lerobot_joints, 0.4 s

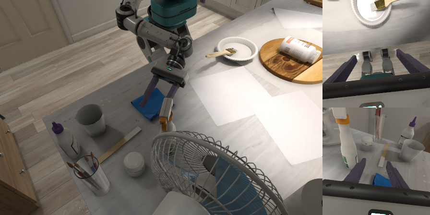R joints 87 48 -92 65 26 -85 -86, 639 -612 78, 29 -85 -45, -95 -33 -1, 66. L joints 116 3 -75 80 115 -109 85, 371 -40 223, 0 0 -100, 0 -100 0, 128. Torso joints 229. Camera 1054 -862 658, -52 37 -77, 61 79 -4
{"right_j1.pos": 86.8, "right_j2.pos": 48.4, "right_j3.pos": -92.3, "right_j4.pos": 64.8, "right_j5.pos": 26.2, "right_j6.pos": -85.3, "right_j7.pos": -86.3, "right_grip.pos": 51, "left_j1.pos": 116.5, "left_j2.pos": 3.0, "left_j3.pos": -75.5, "left_j4.pos": 79.9, "left_j5.pos": 114.7, "left_j6.pos": -108.7, "left_j7.pos": 84.5, "left_grip.pos": 100, "t1.pos": 229.3}

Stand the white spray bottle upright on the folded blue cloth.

{"right_j1.pos": 86.9, "right_j2.pos": 54.9, "right_j3.pos": -92.5, "right_j4.pos": 76.8, "right_j5.pos": 25.9, "right_j6.pos": -74.6, "right_j7.pos": -91.8, "right_grip.pos": 73, "left_j1.pos": 116.7, "left_j2.pos": 3.0, "left_j3.pos": -75.4, "left_j4.pos": 79.7, "left_j5.pos": 114.8, "left_j6.pos": -108.9, "left_j7.pos": 84.4, "left_grip.pos": 100, "t1.pos": 228.0}
